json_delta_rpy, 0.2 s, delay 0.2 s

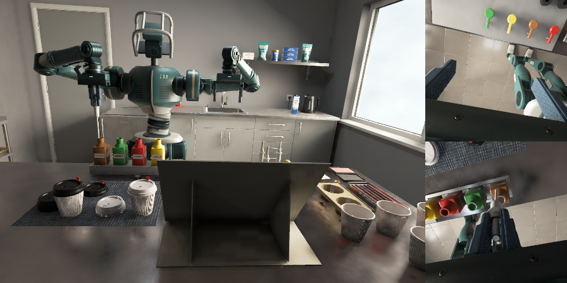R 400 -183 319, 0 0 -100, 0 -100 0, 14. L 279 381 342, 0 0 -100, 0 -100 0, 110. Base. Camera 1460 233 467, -96 7 -27, 6 100 5

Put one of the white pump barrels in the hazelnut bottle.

{"right": {"position": {"x": -11.9, "y": -2.6, "z": -3.0}, "grip": 0.00}}
